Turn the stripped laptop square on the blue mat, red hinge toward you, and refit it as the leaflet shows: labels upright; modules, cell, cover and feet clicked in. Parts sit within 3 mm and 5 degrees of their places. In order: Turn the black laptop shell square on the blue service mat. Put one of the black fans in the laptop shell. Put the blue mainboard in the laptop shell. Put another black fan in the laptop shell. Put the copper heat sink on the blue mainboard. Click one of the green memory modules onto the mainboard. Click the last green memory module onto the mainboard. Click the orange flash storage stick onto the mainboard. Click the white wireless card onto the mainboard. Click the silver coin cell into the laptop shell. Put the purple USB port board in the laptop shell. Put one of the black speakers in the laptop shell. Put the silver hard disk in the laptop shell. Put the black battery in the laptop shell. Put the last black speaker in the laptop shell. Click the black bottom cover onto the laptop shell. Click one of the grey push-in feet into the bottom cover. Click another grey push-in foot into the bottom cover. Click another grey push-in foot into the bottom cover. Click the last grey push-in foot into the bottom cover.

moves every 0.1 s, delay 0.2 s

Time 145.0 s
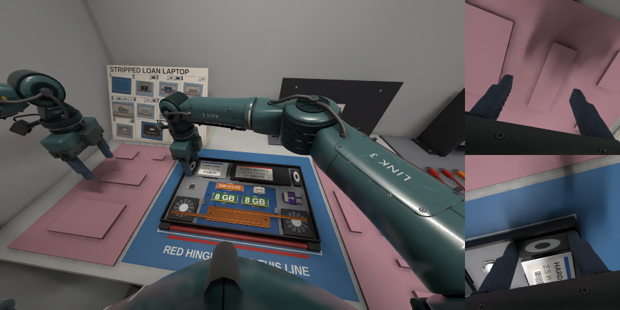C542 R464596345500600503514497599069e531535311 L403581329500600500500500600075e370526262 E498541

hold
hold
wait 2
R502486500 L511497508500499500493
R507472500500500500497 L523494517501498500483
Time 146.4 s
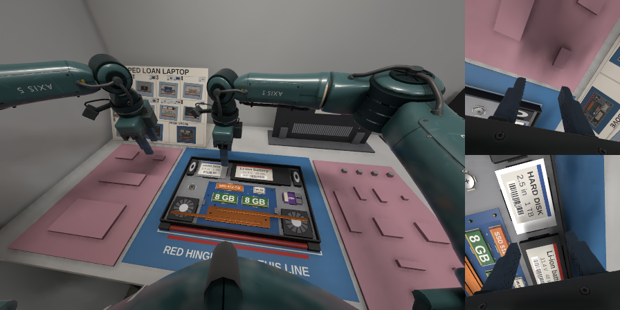C542 R501582342499600503514497599058e570525312 L442575348498597523494477597040e388517284 E498541

R566496496 L560496510523500501500
R565496496499500500495 L560496509523500501497
R565496495 L561496509524500501500
R565496495499500499497 L560496509524500501496
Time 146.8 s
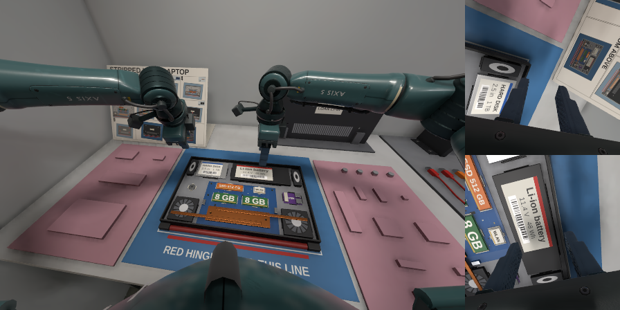C542 R525580341499600503514498599053e589525305 L464574352496586550494450586033e398514291 E498541

R565495496500500499500 L560496509524500502500e560497522
R565495497502501499496 L560495509523499502496e565500518
R565496499506501499500 L559494509523499501500e567505513
R565496500511500498495 L556494508522500501500
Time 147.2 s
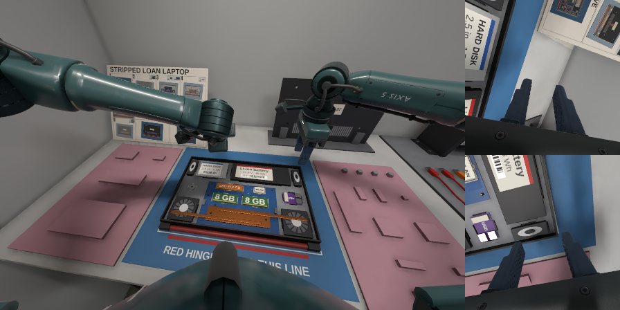C542 R553578339499600503514497599046e609527292 L490572356493564577496423564026e421512302 E498541

R564495503518500497500 L545495505518500501500
R564494505524500496495 L531497503513500501500
R560493507528500495500 L515498502
R555493509532500495495 L505499501502500500500
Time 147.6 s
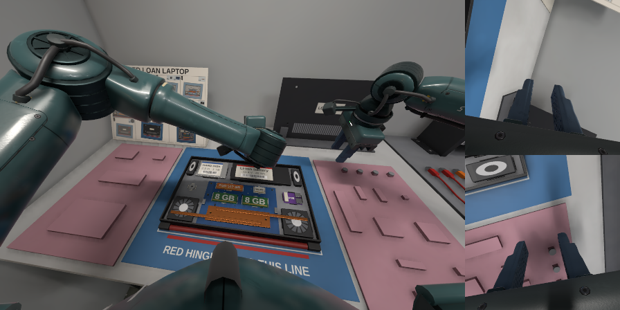C542 R581576340502597524514476596036e624531272 L511569359492540592497408539025e447515306 E498541

R549492509534501495500
R546491509535501495496
R544490508534500495500e499516443
R542490507532500495500e496516452
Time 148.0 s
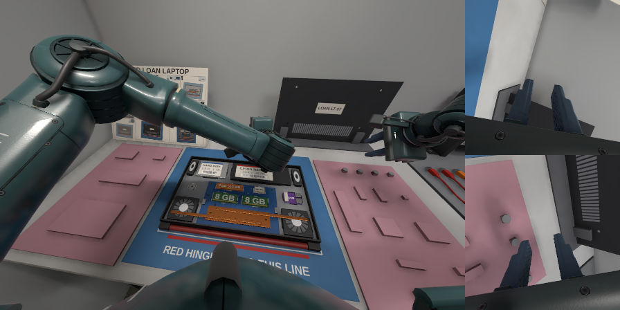C542 R604573343509575566511434574027e633539244 L514569360492536593497407536025e452516305 E498541

R534491505527500496500
R523494503519500497500
R511497501510500498500
R504499500503500500497
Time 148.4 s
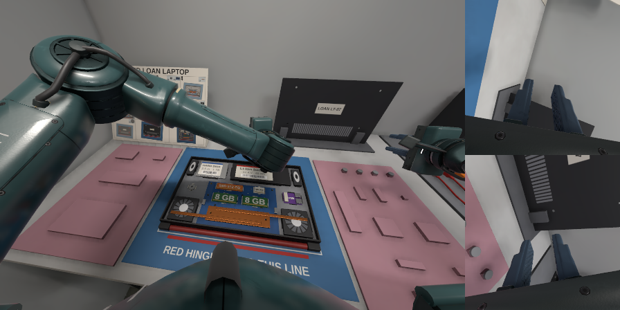C542 R620569346513541590506409540027e632546224 L514569360492536593497407536025e452516306 E498541

hold
R500500501500500500500
hold
hold
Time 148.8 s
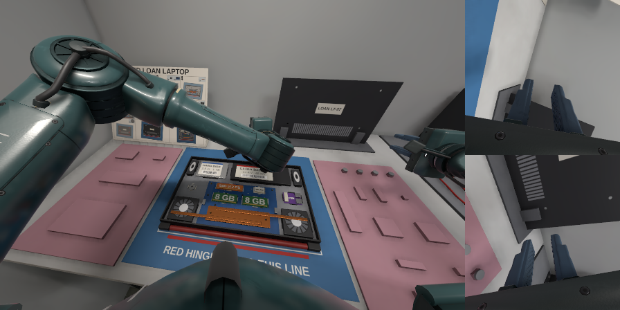C542 R622569346513535593505407535024e631547222 L514569360492536593497407536025e452516306 E498541

hold
B500500495
B500500481
B500500467
B500500462
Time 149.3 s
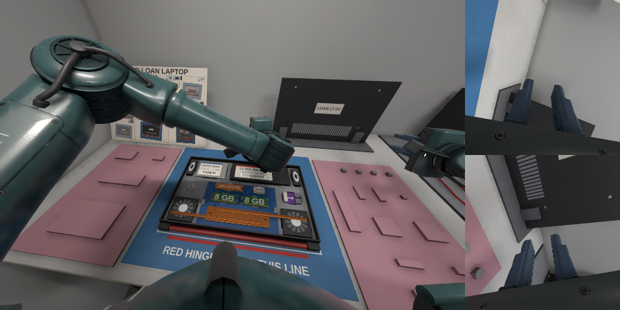C542 R622569346513535593505406535024e631547223 L514569360492536593497407536025e451516305 E498541

B500500470
hold
hold
hold
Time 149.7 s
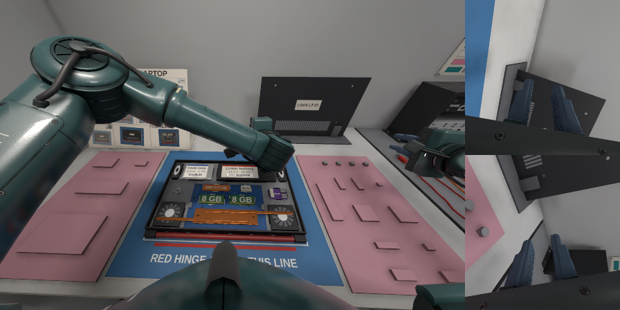C541 R622569346513535593505406535024e631547222 L514569360492536593497407536025e452516306 E498541

hold
hold
R502500515 L502500517
R504500532 L505500536
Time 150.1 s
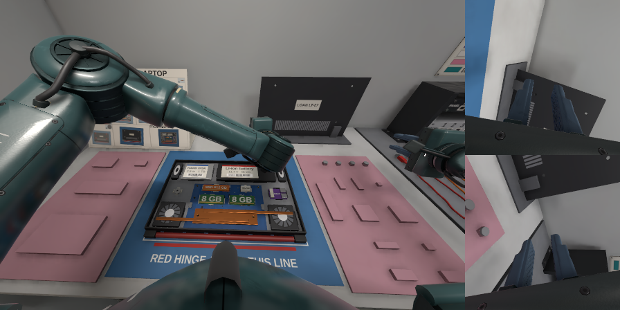C542 R622569346513535593505406535024e631547222 L514569360492536593497407536025e452516306 E498541

R506501549 L507502553
R508500558 L508501560
R509500562 L507500553
R509500560 L505500538500501500500
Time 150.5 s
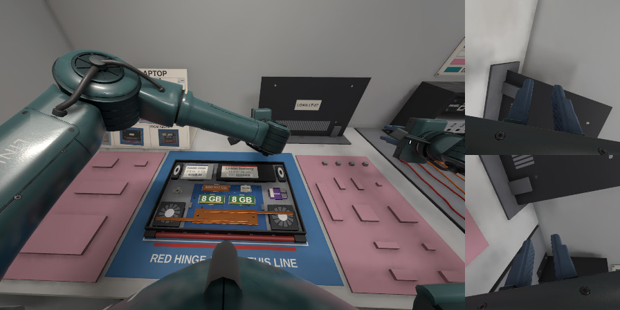C542 R624569365513535593505406535024e633542241 L516570380491536593497407536025e456522307 E498541

R507500548 L503500520
R504500533 L501500508
R503499517
R502499506
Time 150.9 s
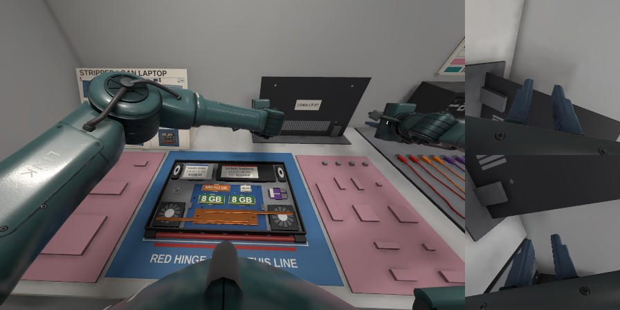C542 R627569384513535593505407535024e630538258 L518570390491537593497407537025e459526306 E498541

R501500501
hold
hold
hold
R500501509e496495509 L501500509
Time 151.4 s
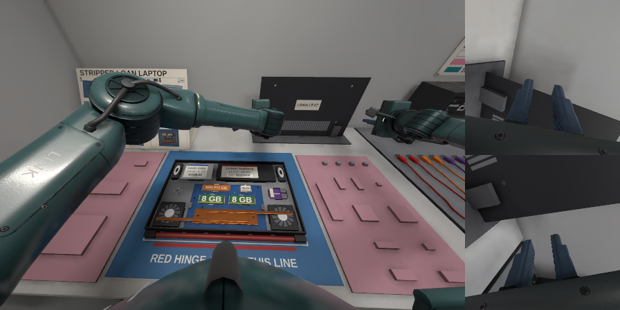C542 R627569387513535593505406535024e629537263 L518570390492536593497407536025e459526307 E498541

R499501518 L502501518
R497500523 L502502522
R498502522 L502501521
R498501519 L503500518
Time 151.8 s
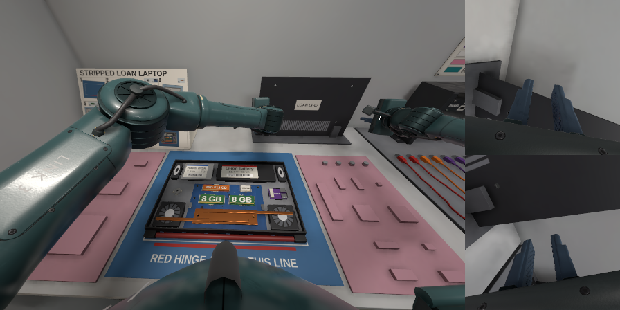C542 R627569392513535593505406535024e627536266 L518570395491537593497407537025e461528306 E498541

R498501515 L503501514
R499500508 L502500508
R500500503 L501500503
hold
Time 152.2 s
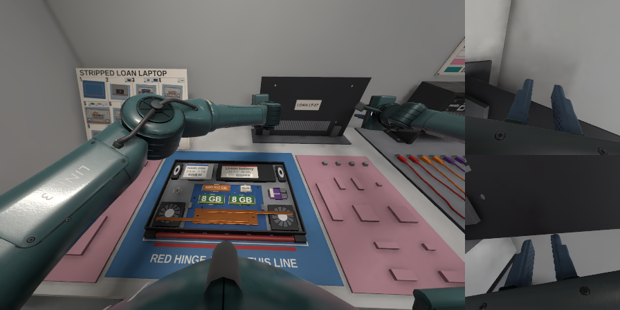C542 R626569399513535593505406535024e623535275 L519571402491537593497407537025e467533305 E498541

hold
hold
R497500500 L503500500
R494500501 L506500500
R492500501 L508500499
